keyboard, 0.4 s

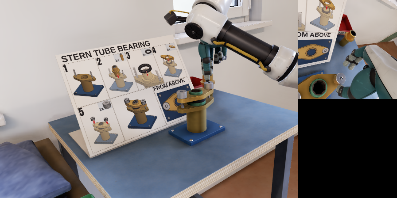R 152 211 747, 0 100 0, 21 0 98, 44, tips 15 18 124, 24 77 125, 6 76 125, -10 40 66, -21 39 60. Base. Camera 383, -3 34 94, 100 9 0

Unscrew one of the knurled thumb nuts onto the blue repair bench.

> d1 f16 s1
